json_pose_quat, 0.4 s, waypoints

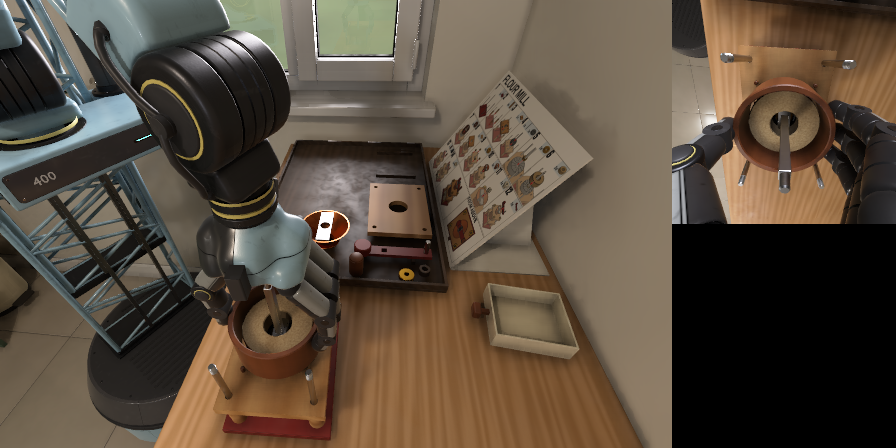R 700 -2 1000, 0 0 -100, 85 53 0, 112, tips 0 -68 176, 30 60 178, 0 68 178, -30 61 178. Camera 912 -141 1364, -46 60 -66, 81 59 -3
{"arm": {"position": [0.700, -0.002, 1.000], "rotation": [0.001, 0.486, 0.874, 0.000], "gripper": 0.112, "thumb": [0.000, -0.068, 0.176], "index": [0.030, 0.060, 0.178], "middle": [0.000, 0.068, 0.178], "ring": [-0.030, 0.061, 0.178]}}

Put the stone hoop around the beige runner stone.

{"arm": {"position": [0.699, -0.002, 0.997], "gripper": 0.097, "thumb": [0.000, -0.035, 0.174], "index": [0.030, 0.040, 0.177], "middle": [0.000, 0.050, 0.179], "ring": [-0.030, 0.041, 0.178]}}
